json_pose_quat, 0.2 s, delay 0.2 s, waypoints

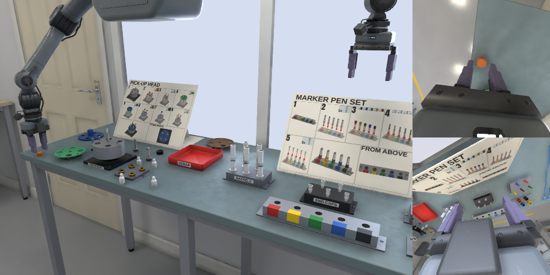R 434 -484 359, 0 0 -100, 0 -100 0, 94. L -161 609 36, 0 0 -100, 98 19 0, 36. Base. Camera -606 -776 496, 69 65 -32, 68 -74 -2
{"right": {"position": [0.434, -0.484, 0.359], "rotation": [0.000, 1.000, 0.000, 0.000], "gripper": 0.094}, "left": {"position": [-0.161, 0.609, 0.036], "rotation": [0.001, 0.636, 0.771, -0.002], "gripper": 0.036}, "base": [0.000, 0.000, 0.000]}

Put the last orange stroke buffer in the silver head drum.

{"right": {"position": [0.435, -0.483, 0.358]}, "left": {"position": [-0.161, 0.612, 0.032], "rotation": [0.001, 0.641, 0.768, 0.000]}}
